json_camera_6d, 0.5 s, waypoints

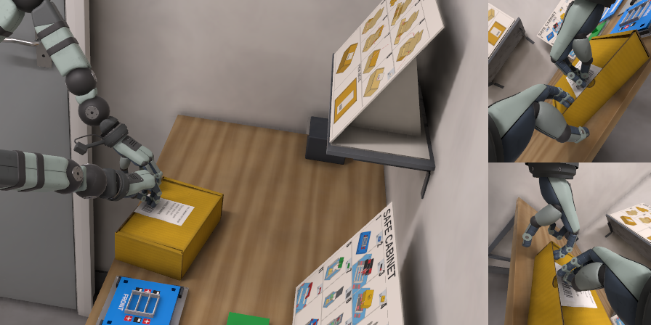R -221 83 1570, 15 62 77, 73 -59 33, 0, tips 12 43 101, 22 40 105, 3 40 104, -11 42 103. L -241 51 1626, 7 87 49, -94 -11 32, 50, tips 12 -8 104, 20 -70 105, 5 -71 105, -9 -34 55. Base. Camera 1812, 10 -83 -54
{"right": {"position": [-0.221, 0.083, 1.570], "rotation": [-0.662, -0.516, 0.543, 0.734, -0.591, 0.333], "gripper": 0.000, "thumb": [0.012, 0.043, 0.101], "index": [0.022, 0.040, 0.105], "middle": [0.003, 0.040, 0.104], "ring": [-0.011, 0.042, 0.103]}, "left": {"position": [-0.241, 0.051, 1.626], "rotation": [-0.333, 0.487, -0.808, -0.940, -0.107, 0.323], "gripper": 0.050, "thumb": [0.012, -0.008, 0.104], "index": [0.020, -0.070, 0.105], "middle": [0.005, -0.071, 0.105], "ring": [-0.009, -0.034, 0.055]}, "base": [0.000, 0.000, 0.000]}

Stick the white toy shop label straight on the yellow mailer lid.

{"right": {"position": [-0.214, 0.091, 1.572], "rotation": [-0.662, -0.516, 0.543, 0.734, -0.591, 0.333], "gripper": 0.000, "thumb": [0.009, 0.037, 0.103], "index": [0.022, 0.041, 0.105], "middle": [0.002, 0.040, 0.105], "ring": [-0.011, 0.043, 0.103]}, "left": {"position": [-0.242, 0.053, 1.628], "rotation": [-0.332, 0.486, -0.808, -0.941, -0.115, 0.318], "gripper": 0.049, "thumb": [0.012, -0.008, 0.104], "index": [0.020, -0.070, 0.105], "middle": [0.005, -0.069, 0.105], "ring": [-0.009, -0.034, 0.055]}, "base": [0.000, 0.000, 0.000]}
